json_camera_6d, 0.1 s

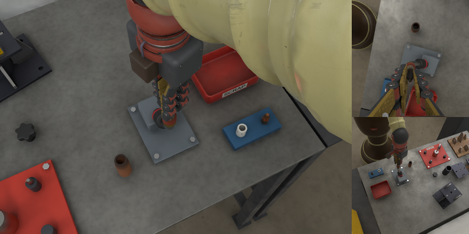R -12 -25 614, 1 44 90, -70 -64 32, 11. Camera 714, -1 -44 -90
{"arm": {"position": [-0.012, -0.025, 0.614], "rotation": [-0.714, 0.631, -0.302, -0.700, -0.638, 0.322], "gripper": 0.011}}

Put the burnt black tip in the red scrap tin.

{"arm": {"position": [-0.012, -0.026, 0.611], "rotation": [-0.286, 0.861, -0.421, -0.958, -0.254, 0.131], "gripper": 0.007}}
